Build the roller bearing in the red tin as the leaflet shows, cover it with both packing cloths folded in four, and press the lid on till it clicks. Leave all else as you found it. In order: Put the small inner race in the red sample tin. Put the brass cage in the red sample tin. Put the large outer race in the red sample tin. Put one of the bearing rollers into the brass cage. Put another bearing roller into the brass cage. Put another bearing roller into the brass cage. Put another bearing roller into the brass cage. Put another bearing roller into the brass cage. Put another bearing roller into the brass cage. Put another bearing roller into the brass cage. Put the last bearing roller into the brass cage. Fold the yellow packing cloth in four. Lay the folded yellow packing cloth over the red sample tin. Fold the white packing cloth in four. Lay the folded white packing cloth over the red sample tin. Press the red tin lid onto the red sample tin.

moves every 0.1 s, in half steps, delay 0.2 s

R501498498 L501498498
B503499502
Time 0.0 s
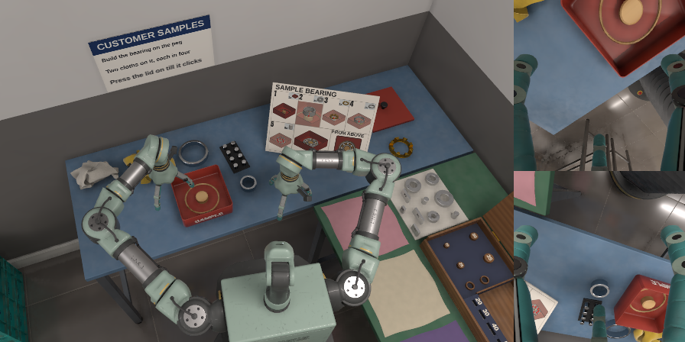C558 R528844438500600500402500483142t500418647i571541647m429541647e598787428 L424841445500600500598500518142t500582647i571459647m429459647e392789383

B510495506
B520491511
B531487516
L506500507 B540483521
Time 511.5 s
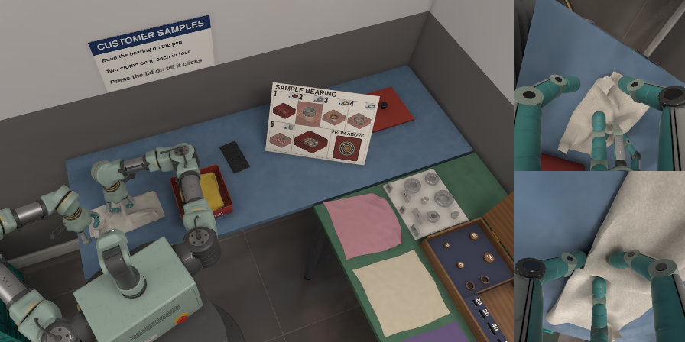C558 R370889454500600500535500406018t500481643i514508642m486508642e440823463 L350868416500600500401500517051t500533647i529483647m471483646e306785367

R501502498t500498503i504503504m497502503
R501504498m497502503
Rt500497502i503503503m496502503
Ri504503503
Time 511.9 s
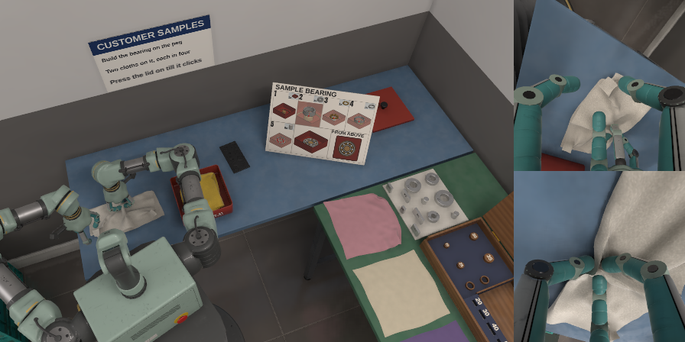C558 R370889454500600500535500406012t500485643i512506642m489507642e440823463 L350868416500600500401500517051t500533647i529483647m471483646e306785367

Rt500496502m495502503
Rt500494502i507504503m493504503
Rt500491502i509506503m490505503
R501504496t500491502i510506503m490505503
Rt500491502i510506503m490506503
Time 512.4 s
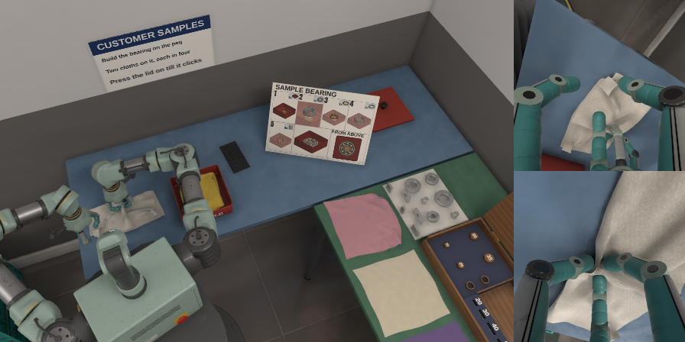C558 R370889454500600500535500406014t500484644i513507643m488507643e440823463 L350868416500600500401500517051t500533647i529483647m471483646e306785367

Rt500493502i510506503m490505503
R503506497t500500501i501501501m499501501
Rt500507498i493496498m507496498
R503506497t500514494i484491493m516491493
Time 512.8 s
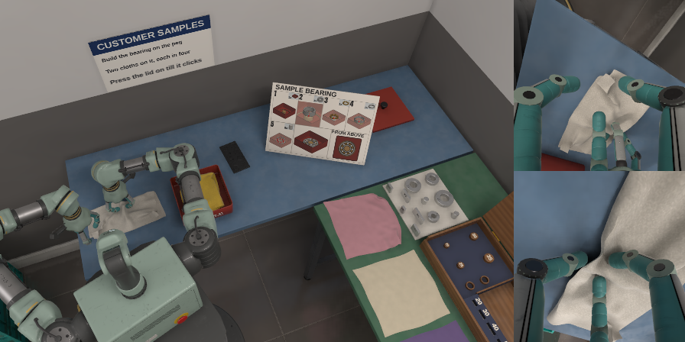C558 R370889454500600500535500406031t500475646i520511645m480511645e440823463 L350868416500600500401500517051t500533647i529483647m471483646e306785367

R503504497t500518492i480488489m520489489
Rt500513494i484491491m516491491
R501500498t500508497i490495495m511493494
R501502498t500507498i492497497m509495496
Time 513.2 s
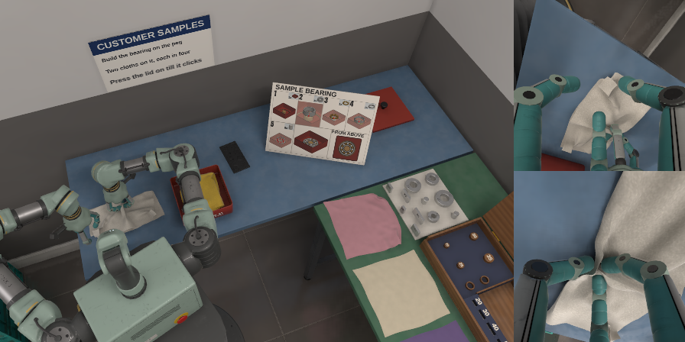C558 R370890454500600500535500406005t500487642i508503640m491505640e440823463 L350868416500600500401500517051t500533647i529483647m471483646e306785367

Rt500505499i494498498m507496497
R501504498t500503500i496499500m505497499
Rt500501500i499500501m502498500
Rt500505499i494498498m507496497
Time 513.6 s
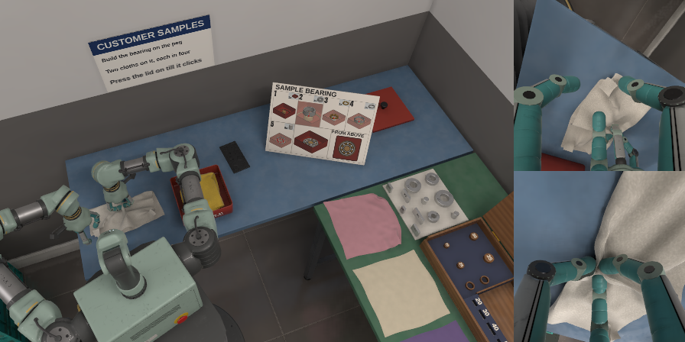C558 R370889454500600500535500406006t500487643i508504642m491506642e440823463 L350868416500600500401500517051t500533647i529483647m471483646e306785367

hold
Rt500510496i488494494m513492493
Rt500512494i485492491m516490490
Rt500512494
Rm517490490
Rt500513494i485492491
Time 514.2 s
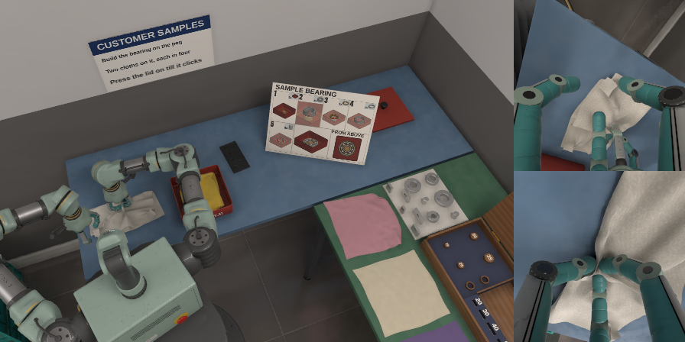C558 R370889454500600501535501406005t500488644i508503642m491505642e440823463 L350868416500600500401500517051t500533647i529483647m471483646e306785367

Rt500513493
R503506497i484492490m517490489
hold
hold
R503504497
hold
hold
Rt500514493
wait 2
R501502498496500499500 L506498502
R501500498492500497500 L513500505
R503498499487500495500 L520502510
R503496499485500494500 L526504512
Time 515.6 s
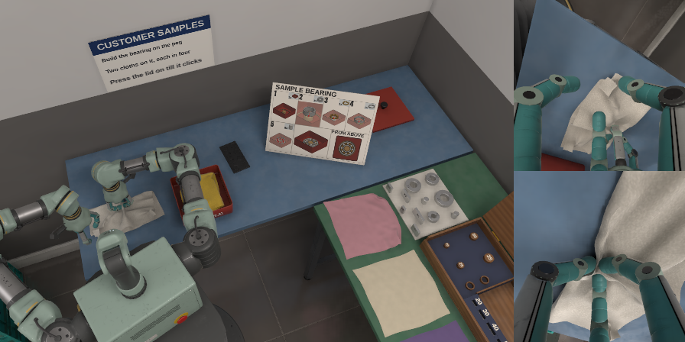C558 R370889454500600500535500406004t500488644i508503642m491505643e440823463 L350868416500600500401500517051t500533647i529483647m471483646e306785367

R503494499483500494500 L530506516
R500492500481500493500 L534506517
R500492500479500492500 L537508520
R500492500479500492500 L537508520
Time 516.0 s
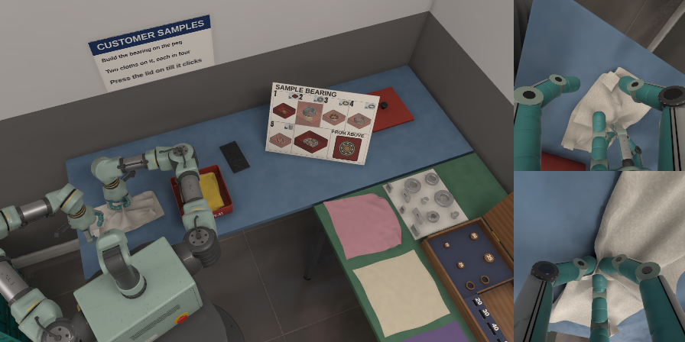C558 R370889454503600491534491407004t500488644i508503642m491505643e438823462 L354869418500600500401500517051t500533647i529483647m471483646e309786371

R500494500479500492500t500514492m518490488 L541508522
R498494499481500493500i483492489 L543508522
R500496500481500493500 L545510523
R500496500481500493500 L544510525
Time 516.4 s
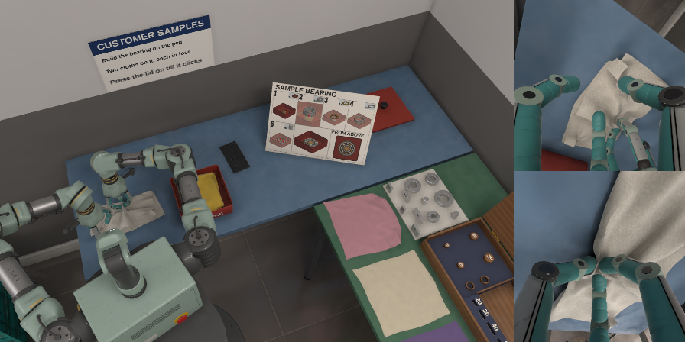C558 R370888454508598479534478408004t500488644i508503642m491505643e436823462 L361871422500600500402500517051t500533647i529483647m471483646e314788377

R500498500479500492500 L544512525
R500496500481500493500 L543512522
R499498497481500493500 L541514522
R499496497483500494500 L537514520e536512528
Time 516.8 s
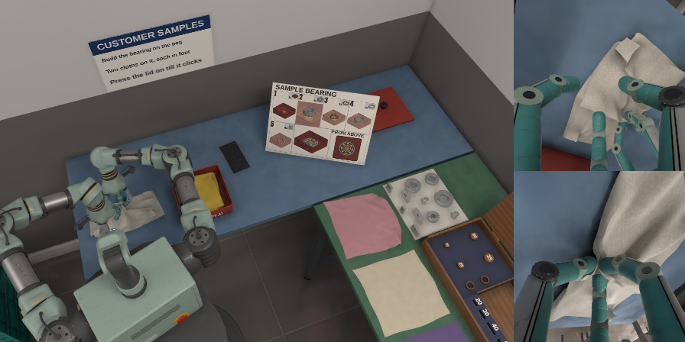C558 R370888454511595470533468411004t500488644i508503642m491505643e433823461 L367873426500600500401500517051t500533647i529483647m471483646e319790381

R499498497487500495500 L534516519
L530518517
R501498498496500499500 L524518515
L521518512
